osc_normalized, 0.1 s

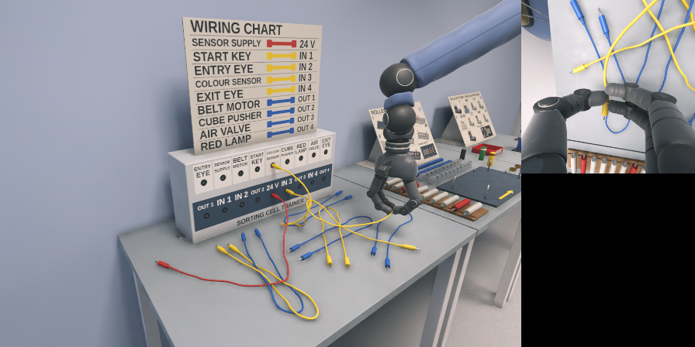R 481 -513 76, -7 1 -100, 97 -21 -7, 0, tips 0 -13 159, 15 5 160, -15 10 160. Base. Camera 294 329 493, 58 -74 -36, -79 -61 -1

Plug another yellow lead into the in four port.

[0.101, -0.011, 0.007, -0.004, -0.005, 0.175, 1.00, 0.000, 0.000, 0.000, 0.000, 0.000, 0.000, 0.000, 0.000, 0.000, 0.000, 0.000, 0.000]
